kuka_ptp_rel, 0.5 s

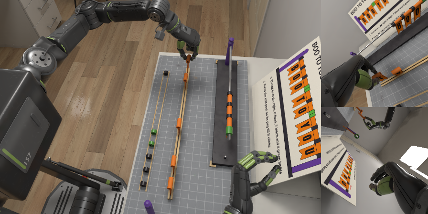R joints 71 9 -44 34 -31 54 5, 733 8 239, 83 55 12, -56 79 27, 6, tips 15 36 124, 21 58 125, 4 58 125, -13 58 122, -28 60 109. L joints 48 80 -35 98 76 -68 15, 487 470 120, 0 0 -100, -100 -1 0, 2, tips 15 -34 124, 16 -58 125, 6 -45 63, -10 -42 56, -21 -42 51. Torso joints 380. Base. Camera 561 -283 844, -16 57 -81, 98 17 -7

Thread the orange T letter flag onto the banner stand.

R: PTP_REL {A1 -0.01, A2 0.15, A3 -0.06, A4 0.45, A5 -0.04, A6 -0.25, A7 0.24}
R: GRIP(6.5)
L: PTP_REL {A1 12.02, A2 -14.73, A3 -5.23, A4 -0.56, A5 -10.88, A6 -10.79, A7 8.35}
L: GRIP(0.0)
SET_torso({t1 -1.1})
